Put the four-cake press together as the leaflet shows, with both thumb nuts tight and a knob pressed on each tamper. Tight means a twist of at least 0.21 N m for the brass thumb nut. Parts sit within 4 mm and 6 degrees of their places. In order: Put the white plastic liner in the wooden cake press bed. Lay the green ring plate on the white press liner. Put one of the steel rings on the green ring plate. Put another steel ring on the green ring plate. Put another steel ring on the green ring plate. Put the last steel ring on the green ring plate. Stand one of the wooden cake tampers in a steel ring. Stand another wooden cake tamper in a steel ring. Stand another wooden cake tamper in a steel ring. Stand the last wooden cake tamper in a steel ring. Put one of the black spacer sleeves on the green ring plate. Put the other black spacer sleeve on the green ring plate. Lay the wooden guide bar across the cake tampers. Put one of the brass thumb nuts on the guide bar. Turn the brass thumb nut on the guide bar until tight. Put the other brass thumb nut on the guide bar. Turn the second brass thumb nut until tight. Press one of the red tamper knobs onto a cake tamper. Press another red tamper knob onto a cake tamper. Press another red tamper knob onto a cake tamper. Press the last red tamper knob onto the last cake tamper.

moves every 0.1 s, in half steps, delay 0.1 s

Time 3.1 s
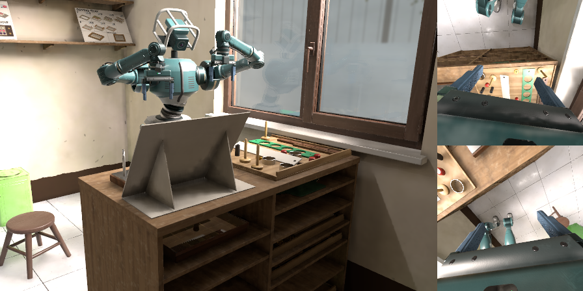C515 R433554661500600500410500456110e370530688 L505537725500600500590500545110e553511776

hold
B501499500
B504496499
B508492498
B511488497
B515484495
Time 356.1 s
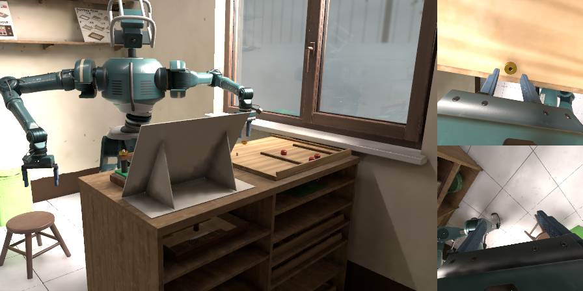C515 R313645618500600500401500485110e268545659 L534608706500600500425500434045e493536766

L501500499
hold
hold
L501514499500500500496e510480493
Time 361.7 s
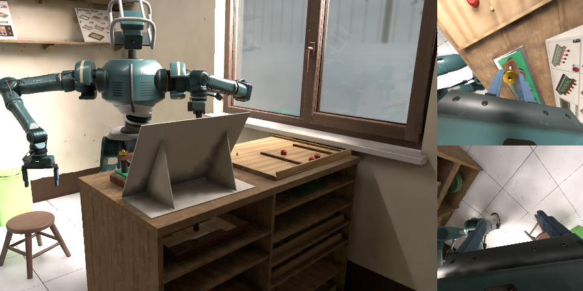C515 R313644618500600500401500485110e268545658 L482582615500600500510500400029e528544672

hold
L501504499
L503506500
L503508500
L501508501
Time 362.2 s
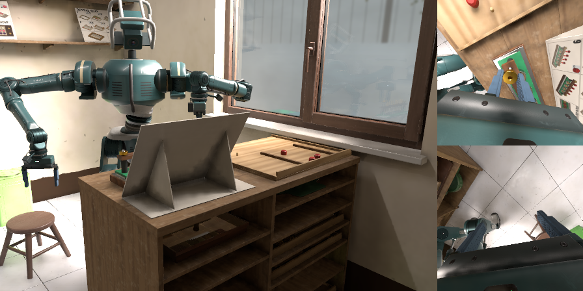C515 R313644618500600500401500485110e268545658 L482583615500600500510500400029e528545672

hold
hold
L500500500
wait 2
L500502500
L500504500
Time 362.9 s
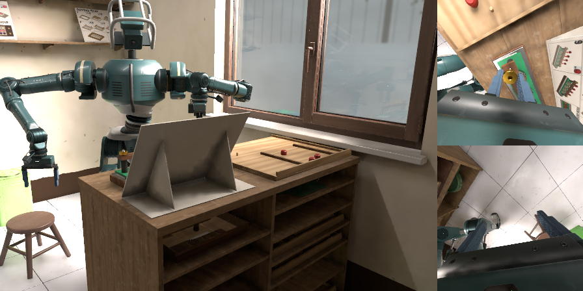C515 R313644618500600500401500485110e268545658 L482583616500600500510500400029e528545673

L500506500
L500506500
L500510500
L503512500
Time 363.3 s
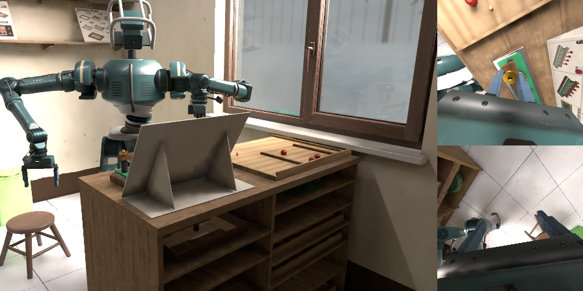C515 R313644618500600500401500485110e268545658 L482585615500600500509500400029e528545673

L503512500
L500500500
hold
hold
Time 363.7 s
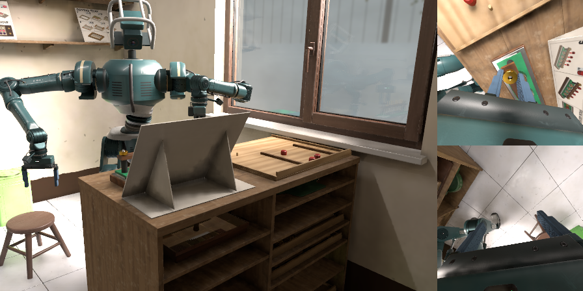C515 R313644618500600500401500485110e268545658 L482586615500600500509500400029e528546673

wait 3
L503498500
L503500500
L503502500
L503504500
hold
L503504500500516500500
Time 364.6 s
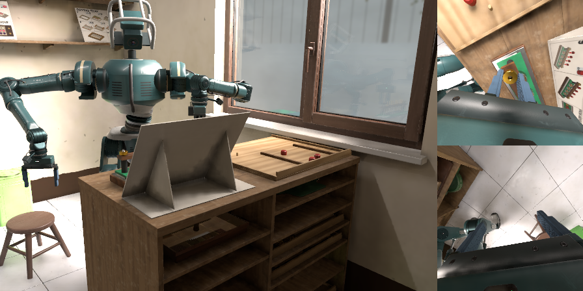C515 R313644618500600500401500485110e268545658 L482586615499600500509500400029e528546673

L503504500500540500500
L503502500499564499500
L503502500500582497500
L503502500500590497500
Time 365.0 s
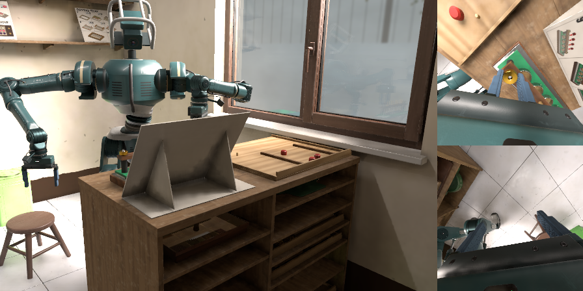C515 R313644618500600500401500485110e268545658 L482586615500600500467500406029e528546673

L503504500500594500500
L503504500500594500500
L503504500500594500500
L503502500500594500500
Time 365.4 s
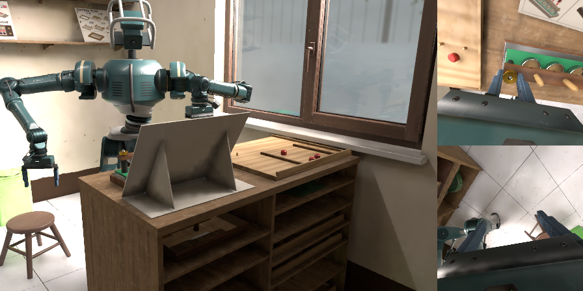C515 R313644618500600500401500485110e268545658 L482587615500600500414500449029e528546673

L503502500499594499500
L503504500499594499500
L503504500500594500500
L503504500500594500500
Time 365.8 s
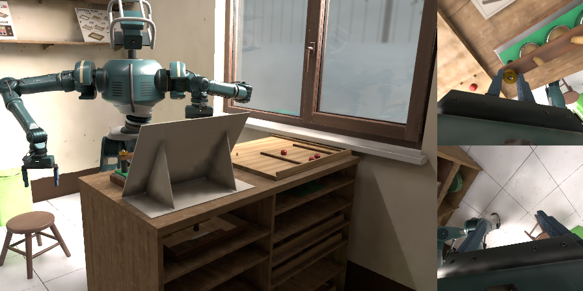C515 R313644618500600500401500485110e268545658 L483588615500600500401500516029e528546673

L503504500499594499500
L503504500499594499500
L503502500501594499500
L503504500501594499500
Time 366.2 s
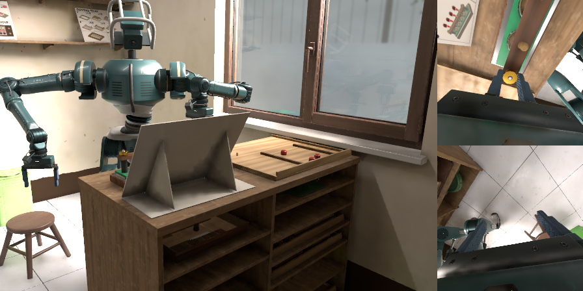C515 R313644618500600500401500485110e268545658 L482588615500600500434500575029e528547673

L503504500499596499500
L503504500500596500500
L503504500500594500500
L503504500499594499500
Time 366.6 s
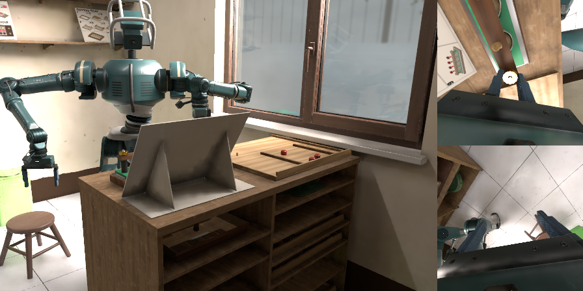C515 R313644618500600500401500485110e268545658 L482588615499600500490500600029e528547673

L503504500499594499500
L503504500500594500500
L503504500501594499500
L503504500499594499500
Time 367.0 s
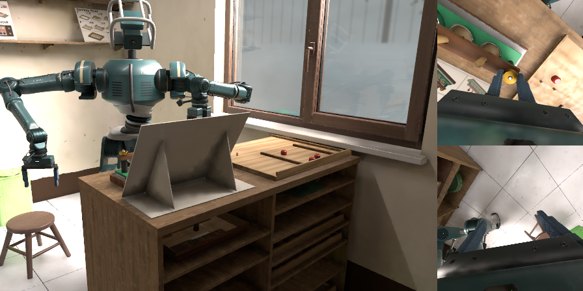C515 R313644618500600500401500485110e268545658 L482588615499600500556501583029e528547673

L503502500500594500500
L503504500501596499500
L503504500499594499500
L503504500499594499500
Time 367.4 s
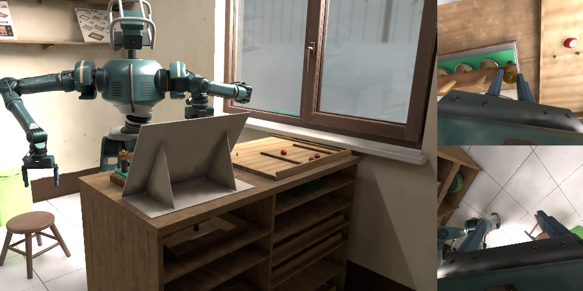C515 R313644618500600500401500485110e268545658 L482588615499600500598501519029e528547673

L503504500500592497500
L504504502501578499500
L504504502501558499500
L504504502501532499500
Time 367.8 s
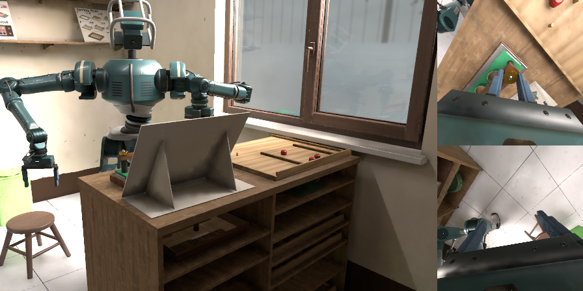C515 R313644618500600500401500485110e268545658 L482588615499600500594501467029e528547673

hold
hold
L500500500500500500515
L500500500500500500511
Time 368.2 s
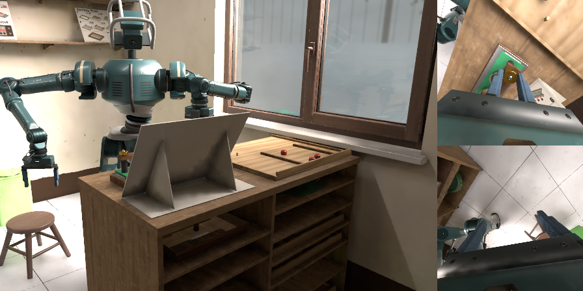C515 R313644618500600500401500485110e268545658 L482588615499600500591501459029e528547673

hold
hold
hold
L501500501500490500500
L503500500501474499500
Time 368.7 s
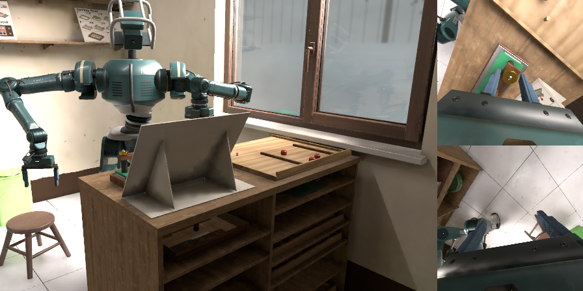C515 R313644618500600500401500485110e268545658 L482588615499600500591501459040e528547673

L503500500501446499500
L500502500500416500500
L499502501500396500500
L499500501500390500500
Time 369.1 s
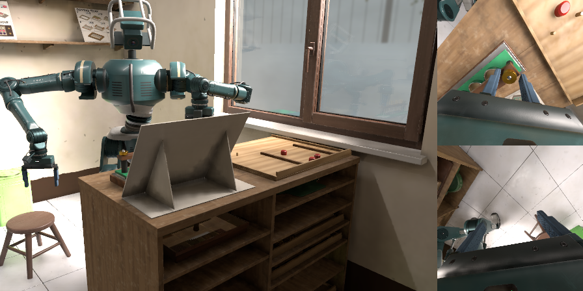C515 R313644618500600500401500485110e268545658 L482589615499600500600501506040e528547673

L499498499500390500500
L500498497500390500500
L500500500500388500500
L500502500500388500500
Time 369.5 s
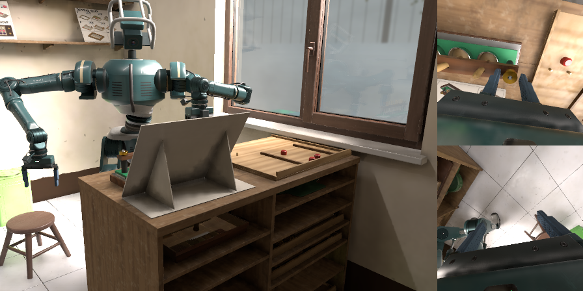C515 R313644618500600500401500485110e268545658 L482588615500600500563500577040e528548673

L500500500500388500500
L500500500500390500500e501496501
L500500500500390500500
L500500500500390500500
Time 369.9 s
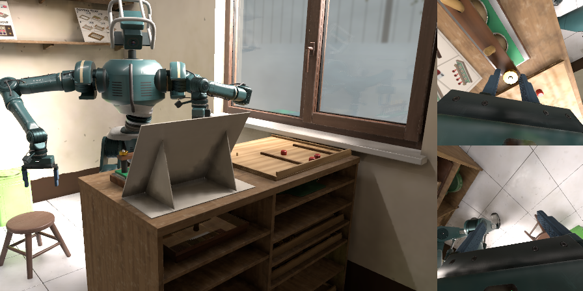C515 R313644618500600500401500485110e268545658 L482588615500600500486500599040e528548673

L500500500500388500500
L501500501500388500500
L501500501500390500500
L501500499500390500500
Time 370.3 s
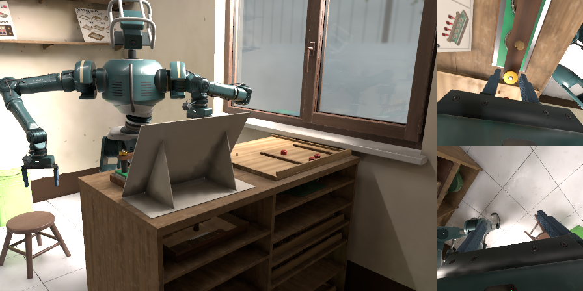C515 R313644618500600500401500485110e268545658 L483588615500600500417500556040e528549673

L500500497500390500500
L499500499500390500500
L500500500500388500500
L500500500500388500500e500496500
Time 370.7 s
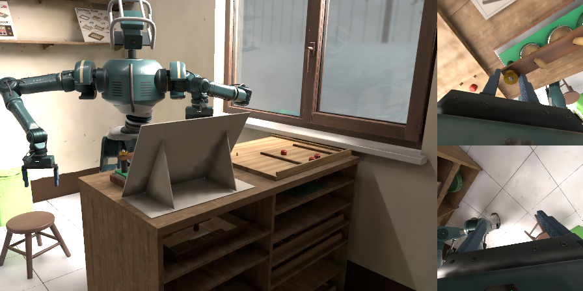C515 R313644618500600500401500485110e268545658 L483588615500600500402500478040e527550673

L500498500500390500500
L499498501500390500500
L499500501500388500500
L500502500500390500500
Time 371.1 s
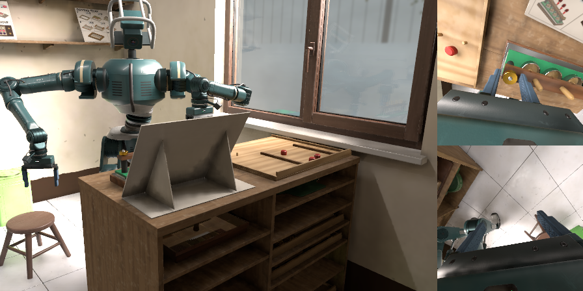C515 R313644618500600500401500485110e268545658 L483588615500600500442500419040e527549673

L500502500500408500500
L500500500500438500500
L500500500500466500500
hold
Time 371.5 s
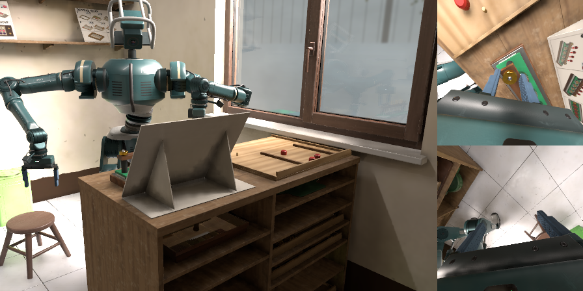C515 R313644618500600500401500485110e268545658 L482588615500600500507500400040e527550673

hold
L500500500500500500497
hold
hold
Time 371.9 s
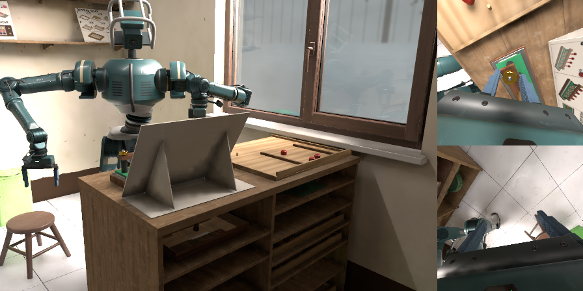C515 R313644618500600500401500485110e268545658 L482588615500600500510500400040e527550673

L500500500500500500497
hold
L500500500500500500497
hold
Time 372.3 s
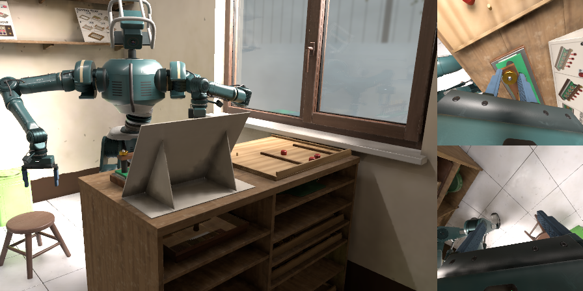C515 R313644618500600500401500485110e268545658 L482588615500600500510500401031e527550673

L500500500500502500497
hold
L500500500500500500497
hold
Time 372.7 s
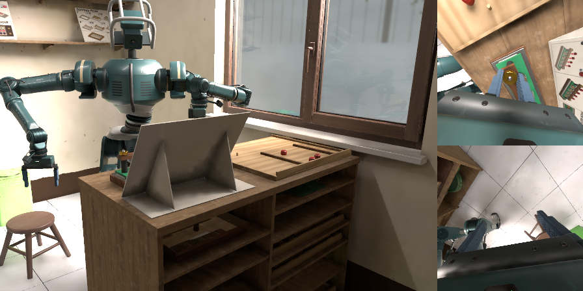C515 R313644618500600500401500485110e268545658 L482588615500600500509500400028e527550673

L500500500500500500497
hold
L500500500500500500497
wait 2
L500500500500514500500
L500500500500536500500
L500502500500568500500
L499502501500594500500
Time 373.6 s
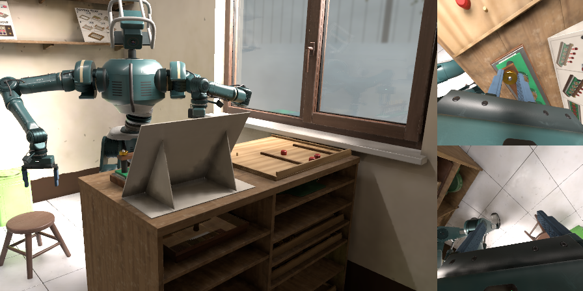C515 R313644618500600500401500485110e268545658 L482588615500600500497500400028e527550673

L499502501500608500497
L499500501500612500500
L500502503500612500500
L500502503500612500497e504492502
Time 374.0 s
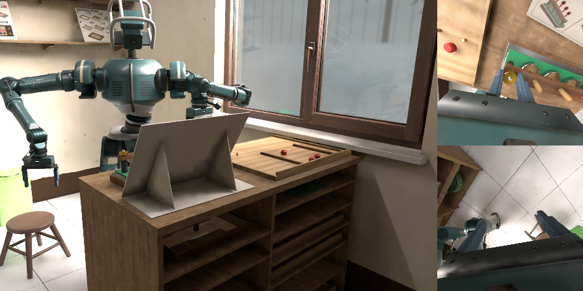C515 R313644618500600500401500485110e268545658 L482588615500600500422500437027e527550673

L500502503500610500500
L500500503500610500500
L501500504500612500500
L501500504500612500500
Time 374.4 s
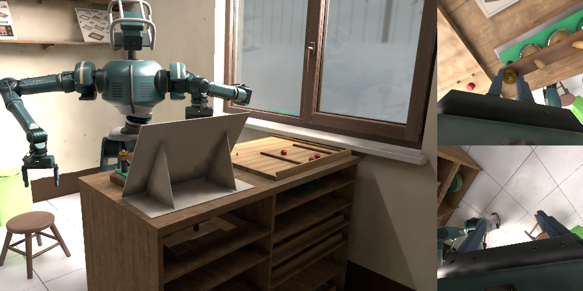C515 R313644618500600500401500484110e268545659 L482588615500600500400500504027e528549673

L503500503501610499500
L504500502501610499500
L504500502500612500500
L504500502500612500500e501492504
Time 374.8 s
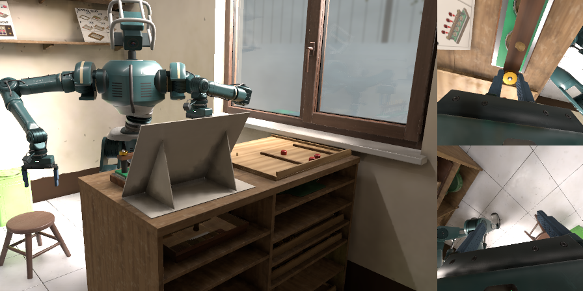C515 R313644618500600500401500485110e268545659 L482588615499600500443500582027e528549673

L504498502499610499500
L506498500499610499500
L506498500499610499500
L506498500499610499500
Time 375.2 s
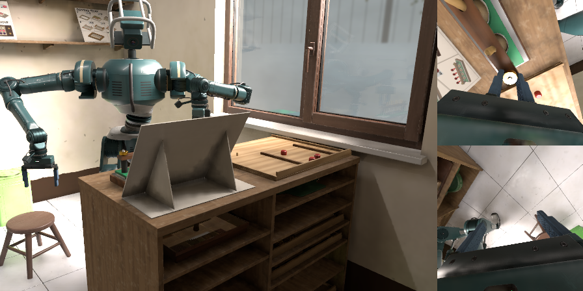C515 R313644618500600500401500485110e268545658 L482588615499600500512501599027e528548673

L504498499499610499500
L504498499499610499500
L504498499499610499500
L503498497499610499500
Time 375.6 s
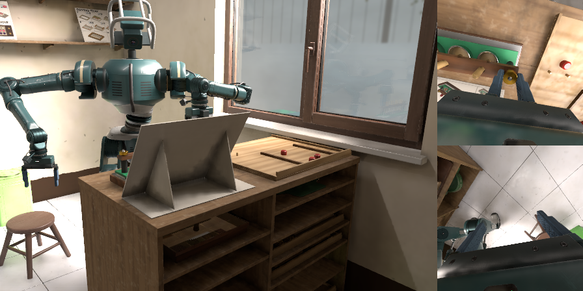C515 R313644618500600500401500485110e268545658 L482589615499600500587501550027e528548673

L503498497499612499500
L503498497499606499500
L503498497499580499500
L503498497499550499500
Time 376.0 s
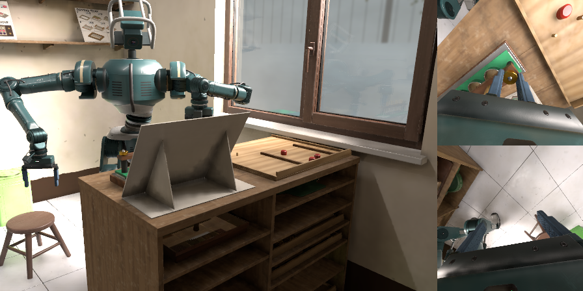C515 R313644618500600500401500485110e268545658 L482589615499600501596501474027e528548673

L503498497499524499500
hold
hold
L503498497497500500513
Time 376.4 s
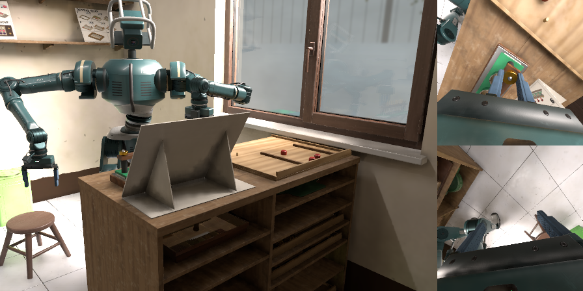C515 R313644618500600500401500485110e268545658 L482589615500600501591501458027e528548673

hold
L500500500500498500500
hold
L500500500500498500500
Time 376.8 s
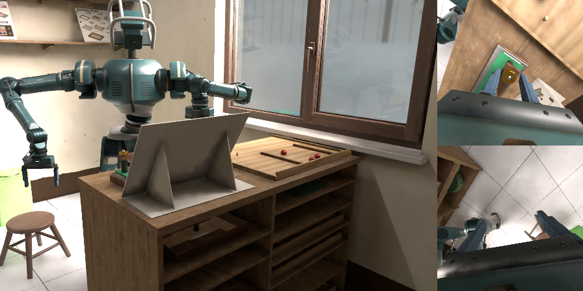C515 R313644618500600500401500485110e268545658 L482588615499600500591501459040e528548673

L500500500500484500500
L500498500500464500500
L499498501500434500500e501494499
L499498501500406500500
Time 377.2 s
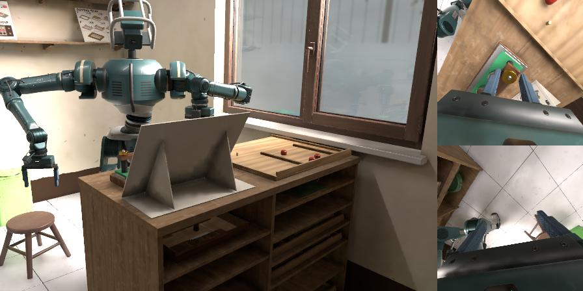C515 R313644618500600500401500485110e268545659 L482588615499600500597501477040e528547673

L500498500500392500500
L500500500500390500500
L500502500500388500500
L500500500500388500500
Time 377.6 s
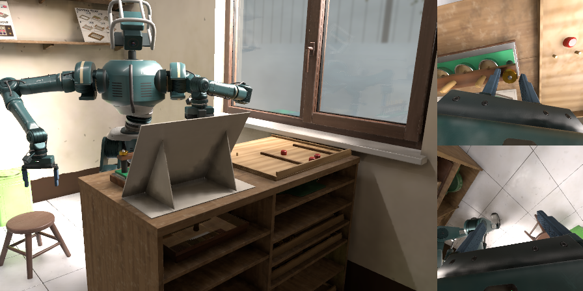C515 R313644618500600500401500485110e268545659 L482588615500600500585500553040e528548673

L500500500500390500500
L500502500500390500500
L500502500500388500500
L500500500500388500500
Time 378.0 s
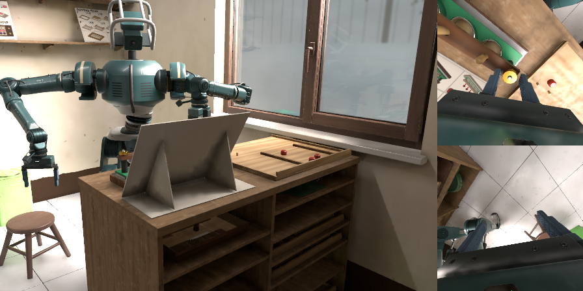C515 R313644618500600500401500485110e268545659 L482588615500600500529500596040e528548673

L500498500500390500500e501496501
L500498500500390500500
L500500500500390500500
L500502500500390500500
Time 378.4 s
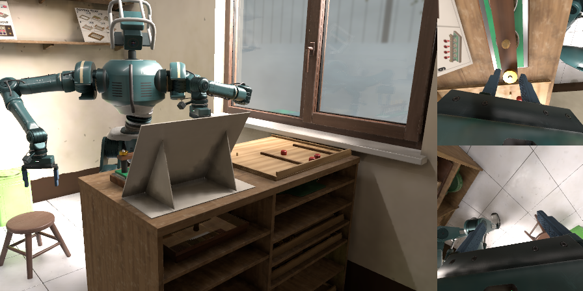C515 R313644618500600500401500485110e268545659 L483588615500600500449500586040e528548673

L500500500500388500500
L500498500500388500500
L500500500500390500500
L500500500500390500500
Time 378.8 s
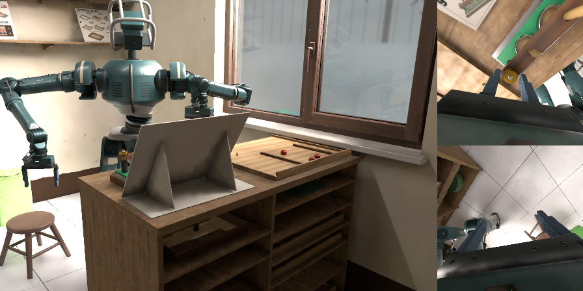C515 R313644618500600500401500485110e268545659 L483588615500600500401500510040e528549673

L500500500500390500500
L499500499500390500500
L499500499500388500500e500496500
L500500500500388500500
